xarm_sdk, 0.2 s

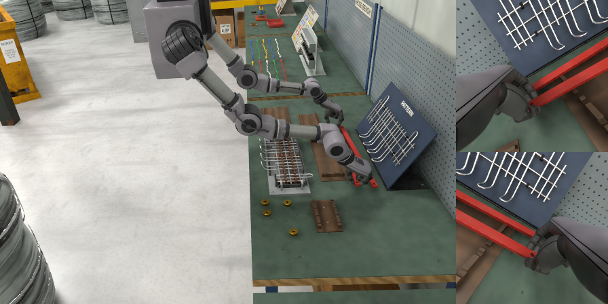R 646 -221 39, 0 14 -99, 100 0 0, 15, tips 15 33 124, 22 63 125, 5 63 125, -12 41 57, -27 38 53. L 644 232 39, 0 -14 -99, -100 -1 0, 15, tips 15 -31 124, 22 -62 125, 5 -62 125, -12 -41 58, -27 -38 53. Base. Camera 259 -1452 955, -7 85 -52, 100 4 -7
right.set_servo_cartesian([645.8, -220.7, 39.1, -179.8, -7.8, 90.0])
right.set_gripper_position(136)
right.move_thumb(14.7, 32.5, 123.8)
right.move_index(21.9, 62.8, 124.8)
right.move_middle(5.0, 62.9, 124.7)
right.move_ring(-11.6, 41.1, 56.9)
right.move_little(-27.3, 38.4, 53.1)
left.set_servo_cartesian([644.1, 232.3, 38.5, 179.9, -8.0, -89.7])
left.set_gripper_position(136)
left.move_thumb(14.8, -31.4, 124.3)
left.move_index(21.8, -61.7, 125.1)
left.move_middle(5.0, -61.8, 125.1)
left.move_ring(-11.6, -41.1, 57.8)
left.move_little(-27.3, -38.4, 53.1)
base.move(0.0, 0.0, 0.0)

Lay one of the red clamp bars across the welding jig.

right.set_servo_cartesian([643.9, -220.9, 66.1, -179.9, -7.8, 90.1])
right.set_gripper_position(8)
right.move_thumb(16.0, 45.4, 119.6)
right.move_index(20.9, 56.2, 122.8)
right.move_middle(5.0, 56.2, 122.0)
right.move_ring(-11.5, 41.6, 56.4)
right.move_little(-27.2, 38.9, 52.0)
left.set_servo_cartesian([642.7, 232.6, 65.3, 180.0, -8.0, -90.2])
left.set_gripper_position(6)
left.move_thumb(16.8, -45.4, 120.3)
left.move_index(21.3, -55.7, 123.0)
left.move_middle(5.0, -55.5, 122.7)
left.move_ring(-11.5, -41.6, 56.8)
left.move_little(-27.2, -39.0, 52.1)
base.move(-0.1, 0.1, 0.0)
